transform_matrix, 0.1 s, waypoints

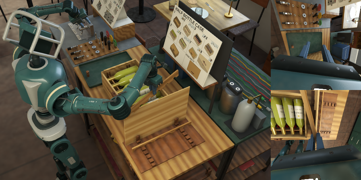R 475 -381 358, 7 -12 -99, 15 -98 13, 7. L 488 354 390, 52 11 -84, 80 -41 44, 40. Base. Camera -240 -1199 1483, 41 56 -72, 81 -59 0
right matrix: 0.986 0.151 0.073 0.475 0.159 -0.980 -0.119 -0.381 0.054 0.129 -0.990 0.358; gripper: 0.007
left matrix: 0.300 0.797 0.524 0.488 0.903 -0.415 0.114 0.354 0.308 0.439 -0.844 0.390; gripper: 0.040
base: 0.000 0.000 0.000

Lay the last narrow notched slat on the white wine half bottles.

right matrix: 0.970 0.237 0.051 0.474 0.241 -0.963 -0.122 -0.347 0.021 0.131 -0.991 0.366; gripper: 0.000
left matrix: 0.301 0.795 0.527 0.488 0.903 -0.415 0.110 0.354 0.306 0.443 -0.843 0.390
base: 0.000 0.000 0.001
